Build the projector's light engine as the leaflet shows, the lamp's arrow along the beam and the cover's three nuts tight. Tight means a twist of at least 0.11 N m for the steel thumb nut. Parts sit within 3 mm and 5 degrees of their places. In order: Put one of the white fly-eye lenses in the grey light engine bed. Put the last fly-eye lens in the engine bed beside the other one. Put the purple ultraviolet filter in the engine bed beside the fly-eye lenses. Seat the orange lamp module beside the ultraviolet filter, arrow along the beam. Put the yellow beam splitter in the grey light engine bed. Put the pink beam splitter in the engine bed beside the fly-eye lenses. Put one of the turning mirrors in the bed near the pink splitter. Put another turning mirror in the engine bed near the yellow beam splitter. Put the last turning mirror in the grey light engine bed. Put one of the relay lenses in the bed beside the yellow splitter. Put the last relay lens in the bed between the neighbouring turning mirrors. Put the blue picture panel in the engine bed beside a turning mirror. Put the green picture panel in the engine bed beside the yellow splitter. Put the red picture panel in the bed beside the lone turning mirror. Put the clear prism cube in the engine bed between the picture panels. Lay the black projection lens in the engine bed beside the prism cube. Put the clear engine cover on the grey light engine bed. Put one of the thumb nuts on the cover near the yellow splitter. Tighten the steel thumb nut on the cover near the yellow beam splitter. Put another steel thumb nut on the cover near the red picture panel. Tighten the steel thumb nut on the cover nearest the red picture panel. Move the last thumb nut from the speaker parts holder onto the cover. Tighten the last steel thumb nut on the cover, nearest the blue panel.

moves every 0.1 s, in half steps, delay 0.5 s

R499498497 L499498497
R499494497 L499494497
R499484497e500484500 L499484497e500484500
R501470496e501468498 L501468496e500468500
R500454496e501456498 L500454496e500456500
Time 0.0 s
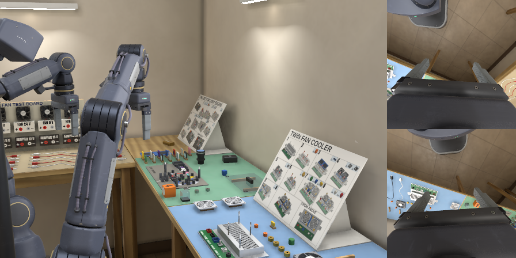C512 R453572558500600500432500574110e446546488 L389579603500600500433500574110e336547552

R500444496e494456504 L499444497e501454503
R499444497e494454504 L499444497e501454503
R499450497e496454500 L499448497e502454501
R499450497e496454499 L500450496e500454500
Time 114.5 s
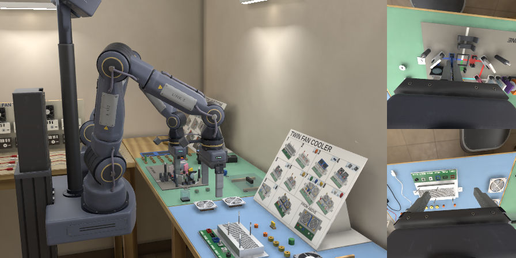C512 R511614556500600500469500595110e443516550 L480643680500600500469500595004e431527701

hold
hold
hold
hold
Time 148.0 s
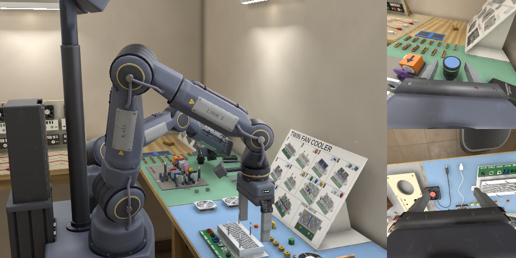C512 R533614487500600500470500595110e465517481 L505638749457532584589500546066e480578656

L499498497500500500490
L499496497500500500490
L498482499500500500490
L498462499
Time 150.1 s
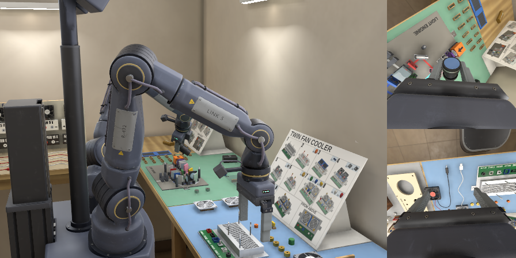C512 R533614487500600500470500595110e465517481 L480623714490583554537452580042e436528647

L449502424461464460500
L460518440468470467500
L474538461479480477500
L486558480487490489500
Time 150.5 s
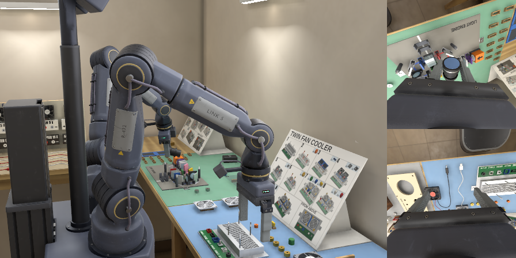C512 R533614487500600500470500595110e465517481 L467624694514595529495471596042e415519634

L494566493
L496558499
L496544499
L498524499
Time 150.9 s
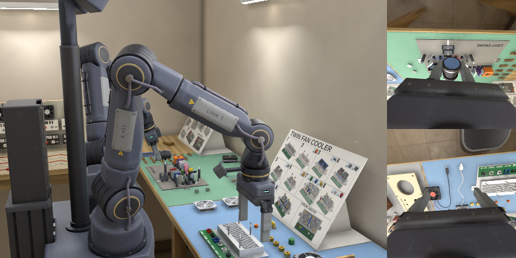C512 R533614487500600500470500595110e465517481 L459626683530594513472495596042e410517627

hold
L498498499
hold
hold
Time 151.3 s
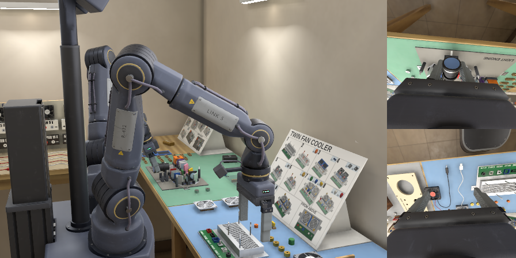C512 R533614487500600500470500595110e465517481 L458639681532594511470500595042e415520637

L501500498499498502500
L503502499
L502506501499500502500
L498508499
L499510497
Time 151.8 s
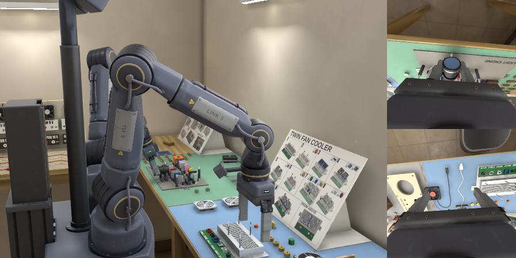C512 R533614487500600500470500595110e465517481 L458641681532594511470500595042e415521638

L499510497
L498510499
L498510499
L498510499
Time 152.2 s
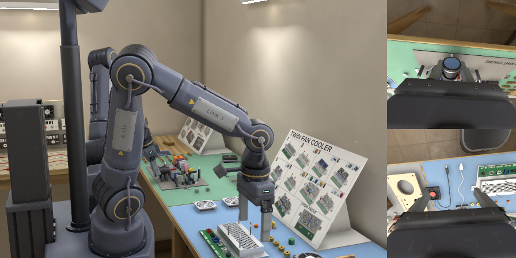C512 R533614487500600500470500595110e465517481 L459642681531595510469500595042e416521639

L499510497
L498510499
L498508499
L498504499
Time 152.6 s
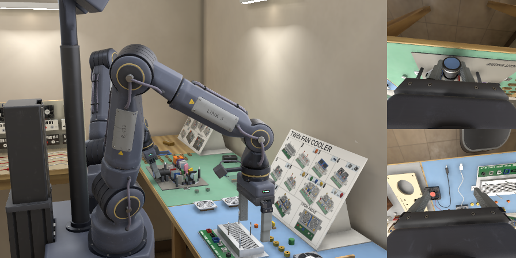C512 R533614487500600500470500595110e465517481 L458644681531595510469500595042e417522641

hold
hold
L498502499500500500514
hold
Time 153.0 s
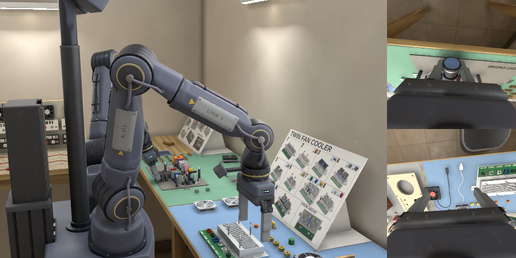C512 R533614487500600500470500595110e465517481 L458647681531595510469500595042e417523643

hold
hold
hold
hold
L501488498
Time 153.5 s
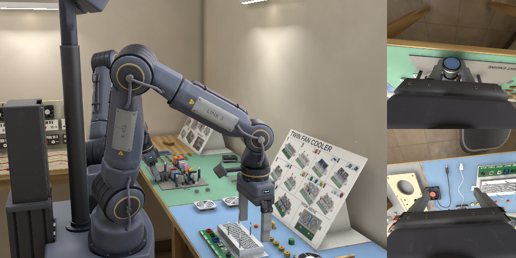C512 R533614487500600500470500595110e465517481 L458647681531594510469500595042e418523643

L501470498
L509448499499504502500
L525428496501512503500
L558436492502528505474
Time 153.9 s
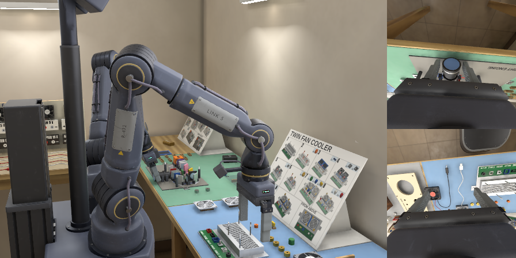C512 R533614487500600500470500595110e465517481 L458647681531594510469500595056e418524644

L599464486505546510500
L628492483506558513500
L639500483508562514500
L635500482507562511500
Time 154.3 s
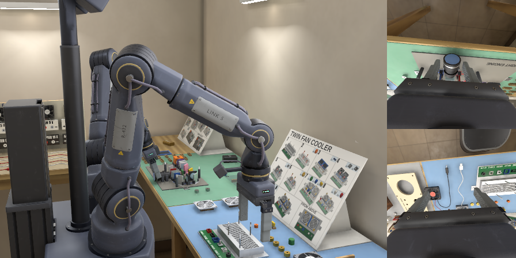C512 R533614487500600500470500595110e465517481 L459642681531595510470500595056e416521639

L633498481507562511500
L637500482507564511500
L632500483507562511500
L631498485506562513500
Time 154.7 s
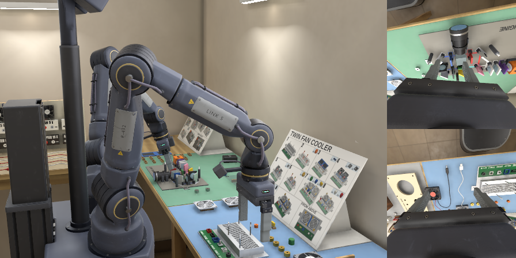C512 R533614487500600500470500595110e465517481 L477634678527596504499496600047e421521639

L634498484508562514500
L635500486508562512500
L633498485507562511500
L622502488507556511500
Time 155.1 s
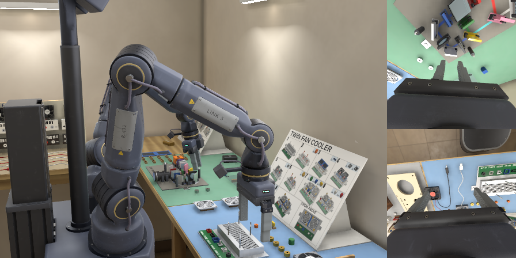C512 R533614487500600500470500595110e465517481 L505634675518598499542493590030e438529647

L604510490505548508500
L570520494505534504500
L534530500
L510528502503504499500
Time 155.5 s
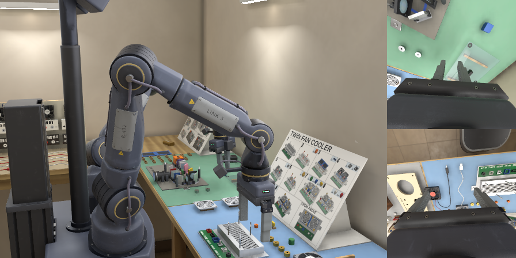C512 R533614487500600500470500595110e465517481 L533634671508600497578496563030e461542650

L499516502
hold
hold
hold
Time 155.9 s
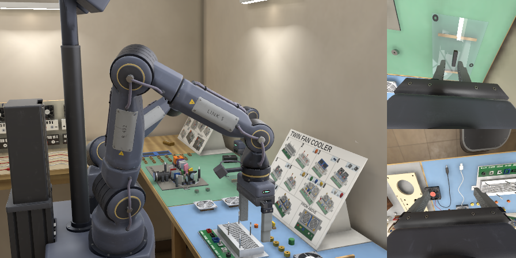C512 R533614487500600500470500595110e465517481 L555637668500600500595500531030e482563646

hold
hold
L497498501
hold
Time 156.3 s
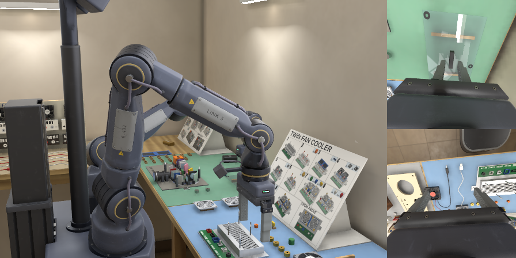C512 R533614487500600500470500595110e465517481 L556640668500600500595500530030e482564646

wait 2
L496510500
L496522500
L496528500
L498526499500502500500
L498516499
L498506499500500500470
